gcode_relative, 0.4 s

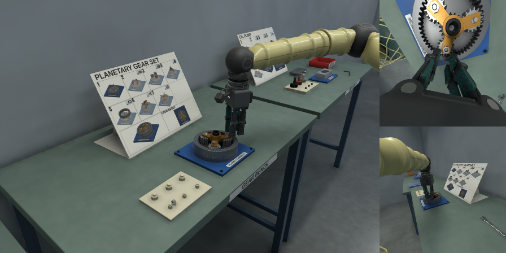R 696 -173 83, 0 -1 -100, 79 -61 0, 21. Base. Camera 292 634 530, 53 -72 -44, -81 -59 0

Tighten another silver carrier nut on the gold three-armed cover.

G91 G1 X18.7 Y-3.9 Z-0.1 A0.2 B0.2 C42.4 S21.1
